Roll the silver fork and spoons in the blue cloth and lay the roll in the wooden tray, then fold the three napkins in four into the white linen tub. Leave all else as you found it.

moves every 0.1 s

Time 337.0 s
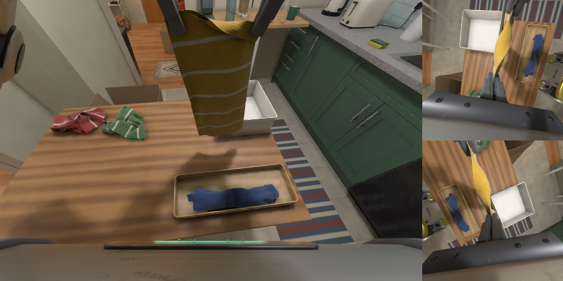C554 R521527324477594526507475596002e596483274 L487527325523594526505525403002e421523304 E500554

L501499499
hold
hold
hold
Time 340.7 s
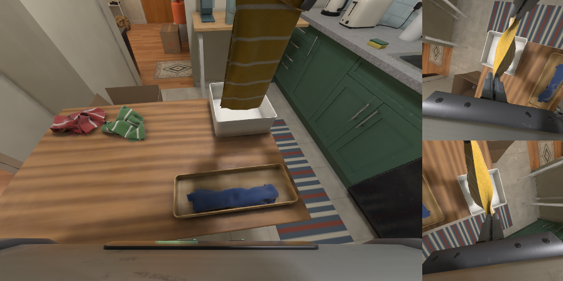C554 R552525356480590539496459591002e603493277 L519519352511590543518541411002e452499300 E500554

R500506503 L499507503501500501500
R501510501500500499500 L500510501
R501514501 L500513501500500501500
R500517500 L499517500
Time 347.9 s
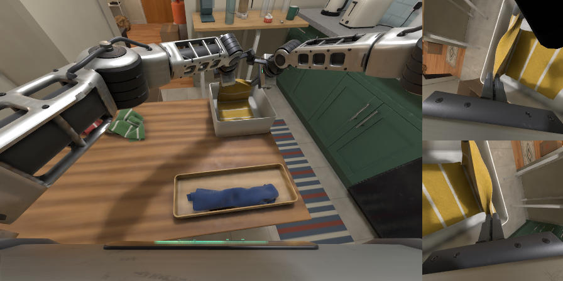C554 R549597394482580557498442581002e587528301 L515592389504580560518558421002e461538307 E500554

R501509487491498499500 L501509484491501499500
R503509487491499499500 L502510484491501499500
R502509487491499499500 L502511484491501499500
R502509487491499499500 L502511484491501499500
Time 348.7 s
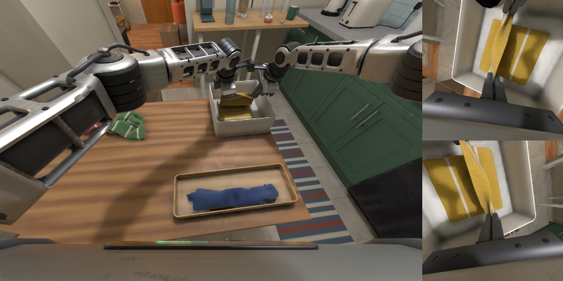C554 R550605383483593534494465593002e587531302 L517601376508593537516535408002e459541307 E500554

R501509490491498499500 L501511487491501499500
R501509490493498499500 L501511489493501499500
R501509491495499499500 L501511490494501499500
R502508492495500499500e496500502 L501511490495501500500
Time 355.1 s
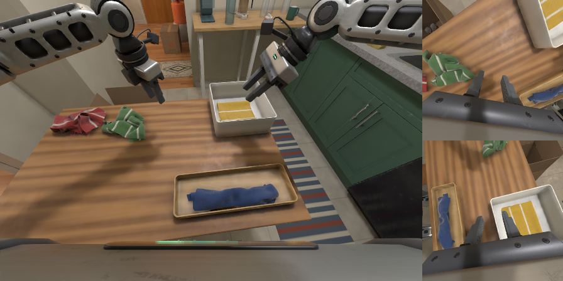C554 R527572341443582504494491599044e607519287 L454580346506599510582501443038e399533293 E500554

R488499489498498507500 L472504496498486501500
R488500490498498506496 L472506496498486501500
R487500490497498506500 L472506497498486500500
R486500490497499507500 L473506497497486500500
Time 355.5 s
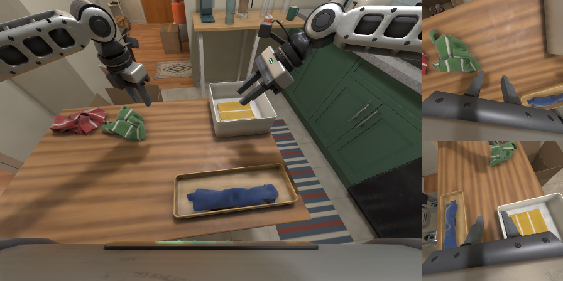C554 R522572337436577499492494600040e608522286 L442583345504600508592500461038e393534288 E500554

R487501491498499507500 L473507497497486500504e489498489
R488501491498499507500e501506500 L474508496498487501500
R487502491497498507500e500506501 L474507497498487501500
R487502491497498507503e500507501 L474508497498486500500
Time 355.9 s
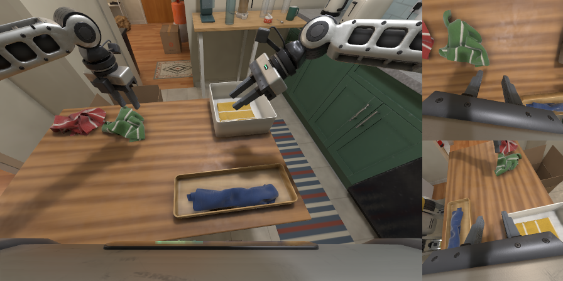C554 R516573333428569495491497599042e608525287 L431586344502600505598499481042e388534283 E500554

R487503492498499507500 L474509497498486500500
R487503492498499507496 L475510497497486501500
R487503492498499507500 L476510497497486501500
R486503492497498507500 L476510497498486501500
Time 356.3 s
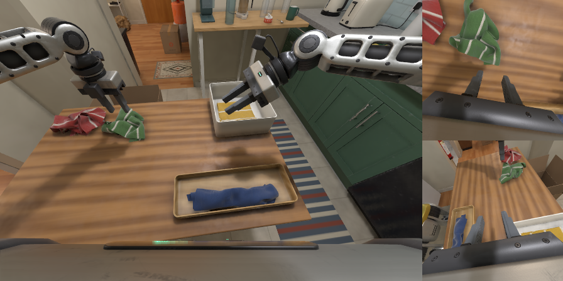C554 R510574329421561492489499599039e608529287 L420590342500600501600500502042e385535279 E500554

R487504493497499506500 L477509498498487500500
R492503496499499504500 L486505499499492500500
hold
R500500500500500500500
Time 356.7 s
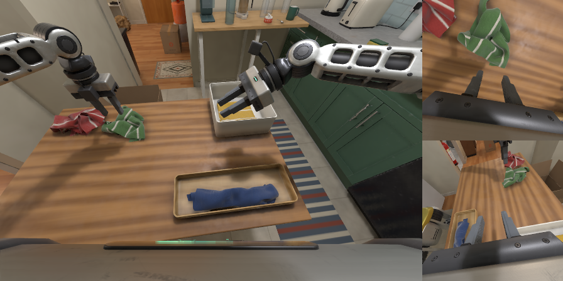C554 R507575328419557490488500599039e607533288 L415592342500600500599500512042e384536277 E500554

hold
hold
L499501498500506500500
L499501496500513500500
L498501495500515500500
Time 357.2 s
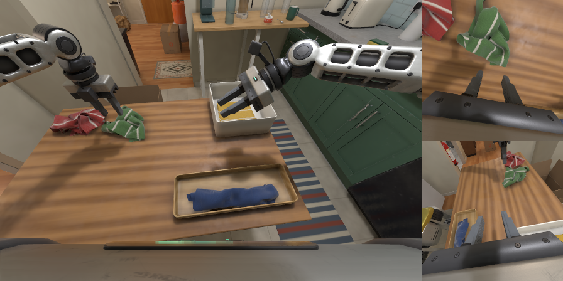C554 R507575328419557490488500599039e607532288 L415592341500600500600500503042e383536276 E500554

L498501495500515500500
L498501495500515500500
L498501495500516500500
L498502496500516500500
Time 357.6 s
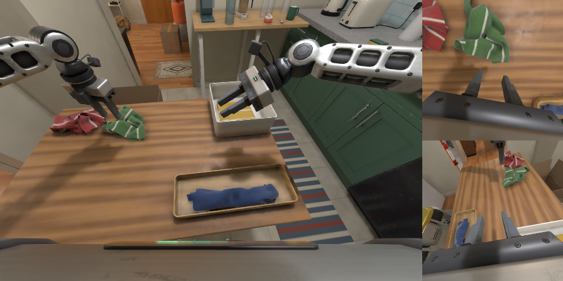C554 R507575328419557490488500599039e607532288 L414593339500600500598500480042e382536274 E500554

L498502496500515500503
L498503496500515500500
L499503496500515500495
L499503496500515500500
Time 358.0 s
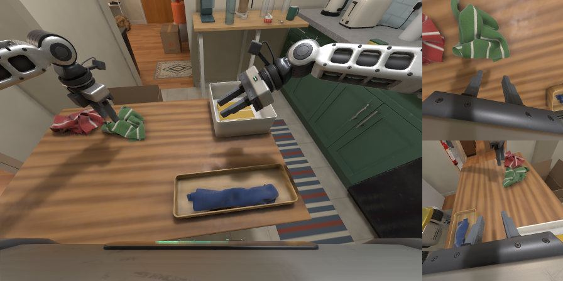C554 R507575328419557490488500599039e607532288 L413594337500600500591500458040e381537273 E500554

L499503496500515500500
L498504496500515500500
L498504497500515500500
L498504497500515500500e499496499
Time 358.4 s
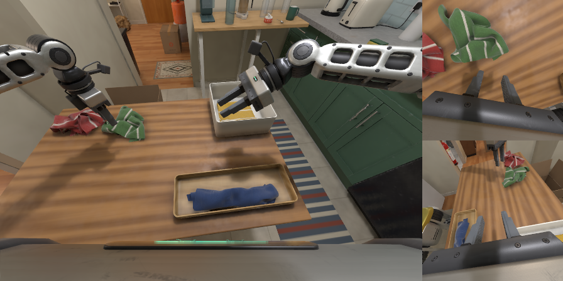C554 R507575328419557490488500599039e607532288 L413595336500600500579500438040e380537271 E500554

L499505497500515500500e499496499
L499505497500515500500e499500498
L499505496500515500500
L499505496500515500500
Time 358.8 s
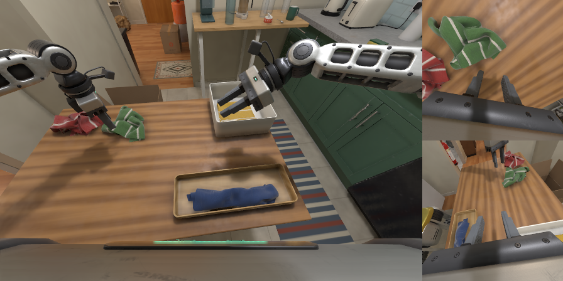C554 R507575328419557490488500599039e607532288 L412598334500600500563500422040e379537270 E500554

L499506497500515500500
L499506498500515500500
L498506498500515500503
L498506497500515501500
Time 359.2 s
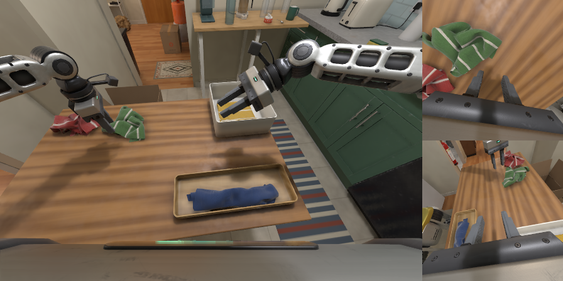C554 R507575328419557490488500599039e607532288 L412600333501600500543500410042e379537269 E500554

L499506497500515501497
L499507498500516500500
L499507498500516500500
L499507498500515500500
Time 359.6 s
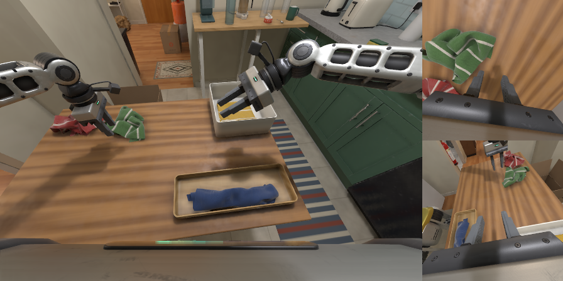C554 R507575328419558490488500599039e607532288 L411603332500600500521500402039e379538268 E500554

L500507498500515500500
L500507498500515500500
L500507498500515500500
L499507499500515500500
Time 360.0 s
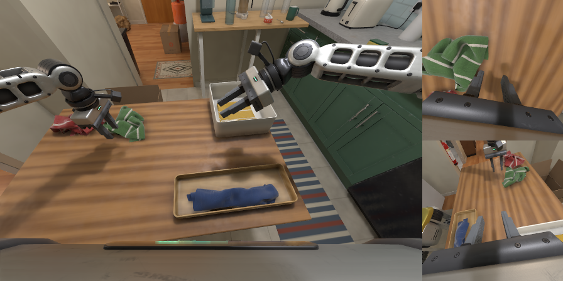C554 R507575328419558490488500599039e607532288 L411606331500600500499500400039e378539268 E500554

L499507499500515500500
L500508499500515500500
L500508499500515500500
L500507499500515500500
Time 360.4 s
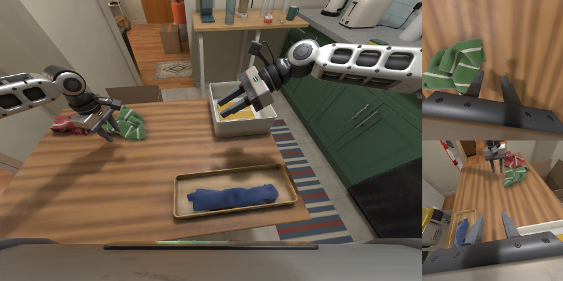C554 R507575328419558490488500599039e607532288 L411609331500600500476500403039e379540268 E500554

L500507499500515500503
L500508500500515500500
L499508500500515500495e501500502
L499508500500515500500e501497503
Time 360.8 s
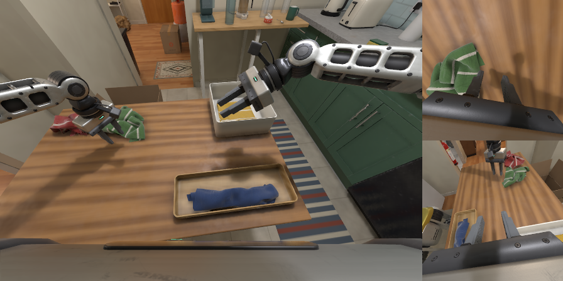C554 R507575328419558490488500599039e607532288 L411613330500600500454500411037e379541268 E500554

L500508500500514500500e501500502
L501510500500509500500
L500512499
L500514500
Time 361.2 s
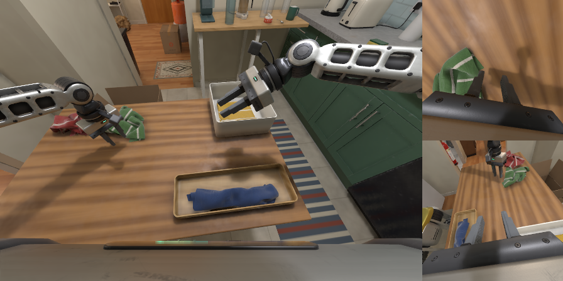C554 R507575328419558490488500599039e607532288 L411617330500600500443500418037e379542269 E500554

L500516500
L500516500
L500515500
L500511501
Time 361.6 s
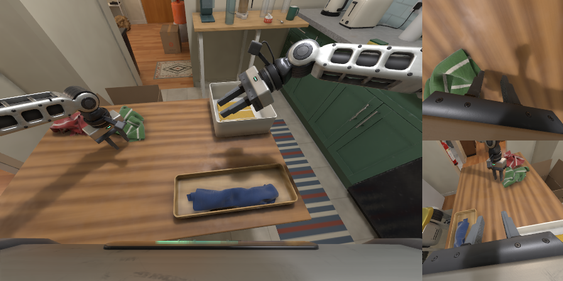C554 R507575328419558490488500599039e607532288 L411624331500600500443500418037e380544270 E500554

L500508500
L501504501
L502501502
L503500504
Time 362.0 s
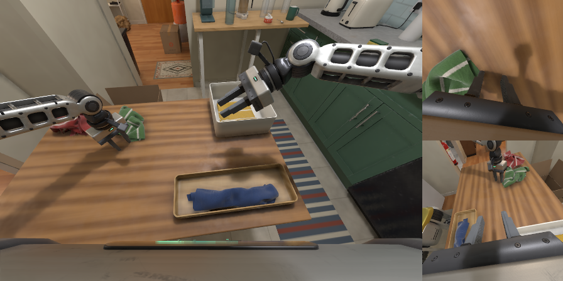C554 R507575328419558490488500599039e607532288 L411626331500600500443500418037e381545271 E500554

L503500505
L504499507
L505499508
L507500509
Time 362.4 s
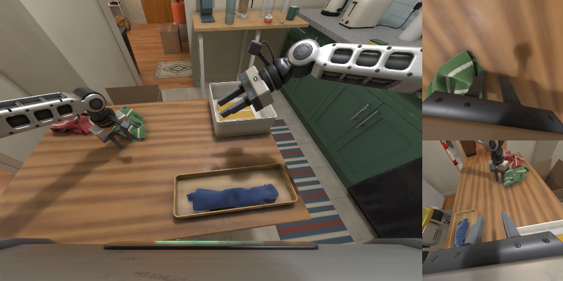C554 R507575328419558490488500599039e607532288 L413626334500600500443500418037e383546273 E500554

L507500510
L508500511
L508500512
L509500512
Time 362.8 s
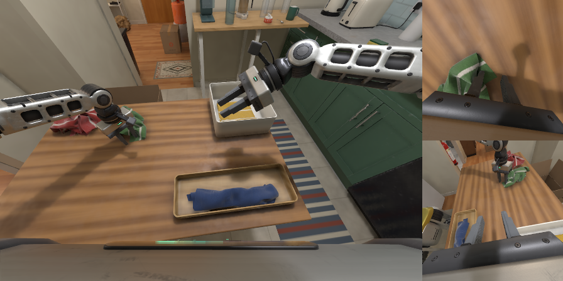C554 R507575328419558490488500599039e607532288 L416626338500600500443500418037e386547278 E500554

L508500512
L505500508
L502500503
hold
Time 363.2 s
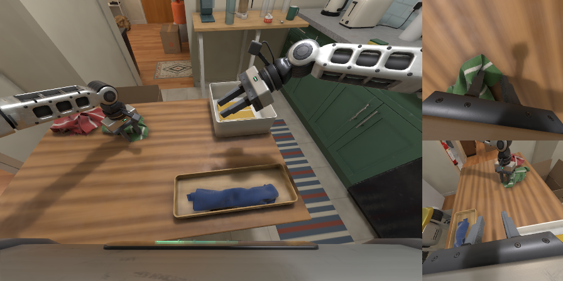C554 R507575328419558490488500599039e607532288 L419626342500600500443500418037e388547281 E500554

hold
L500501500
L500502500
L500503500
L500503500
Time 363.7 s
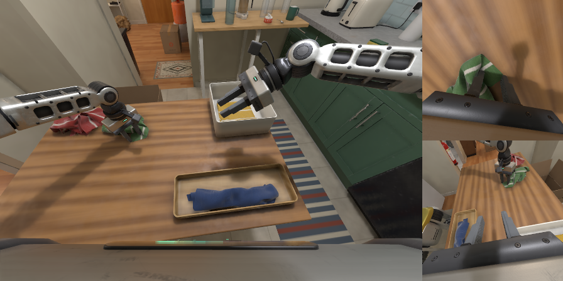C554 R507575328419558490488500599039e607532288 L419627342500600500443500418037e388548281 E500554

L500503500
L500503499
L500504499500500500494
hold
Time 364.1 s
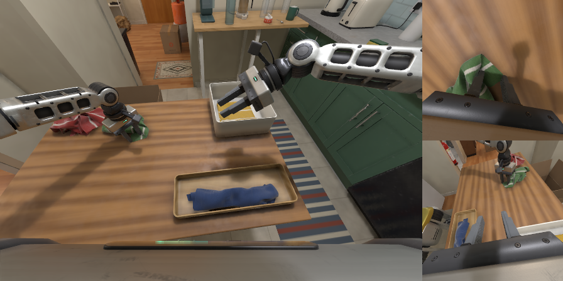C554 R507575328419557490488500599039e607532288 L419627342500600501443501418031e388548281 E500554

L499503499
hold
L499504499499500500497
hold
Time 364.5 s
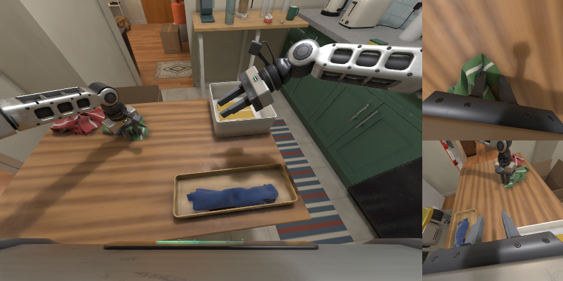C554 R507575328419557490488500599039e607532288 L419627342500600501443501418028e388548281 E500554

hold
hold
L499505498499500501494
hold
hold
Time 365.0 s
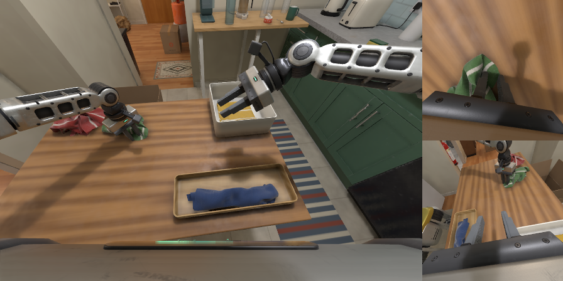C554 R507575328419557490488500599039e607532288 L419627342500600501443501418022e388548281 E500554

L499504498
L499504498498500500496
hold
hold
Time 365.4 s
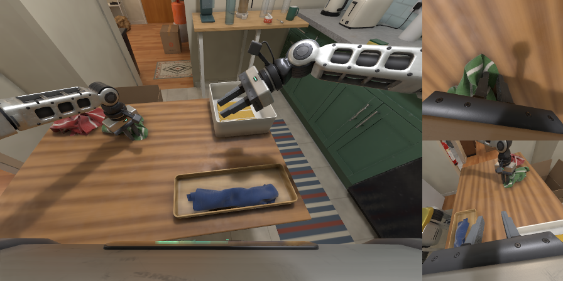C554 R507575328419557490488500599039e607532288 L419627342500600501443501418018e388548281 E500554

L499503498
L499503498499500500494
L499504498
hold
hold
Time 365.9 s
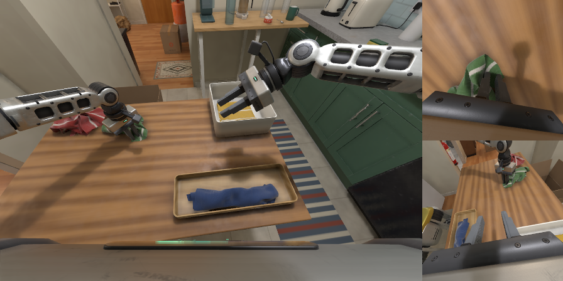C554 R507575328419557490488500599039e607532288 L419627342500600501443501418013e388548281 E500554

L499504498499500500497
L499505498499500500497
hold
hold
L499505498499500501497
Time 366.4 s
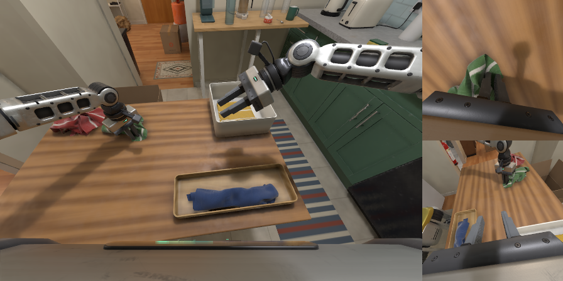C554 R507575328419557490488500599039e607532288 L419627342500600501443501418009e388548281 E500554

hold
L499505498498500500505
hold
L499504498499500500495
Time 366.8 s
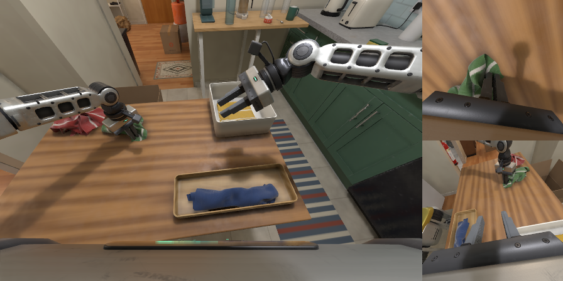C554 R507575328419557490488500599039e607532288 L419627342500600501443500418005e388548281 E500554

hold
hold
hold
hold
hold
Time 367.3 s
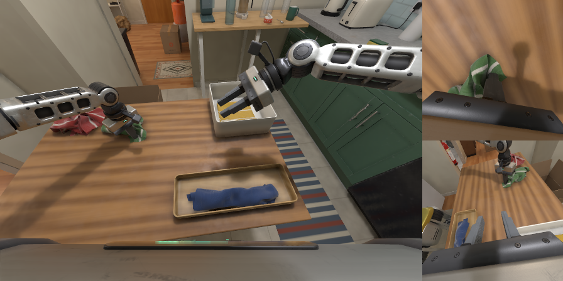C554 R507575328419557490488500599039e607532288 L419627342500600501443501418000e388548281 E500554

hold
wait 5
L498503496
L495503493
L493503490
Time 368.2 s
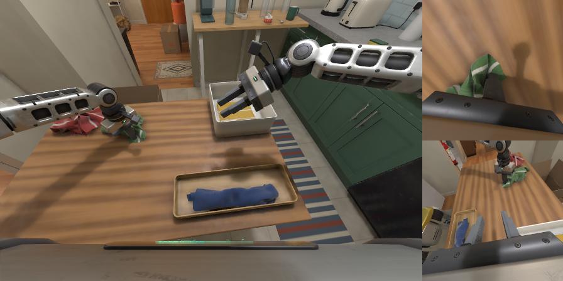C554 R507575328419557490488500599039e607532288 L417627341500600500443500418000e388548280 E500554

L492503489
L492503488
L492503489
L493503489
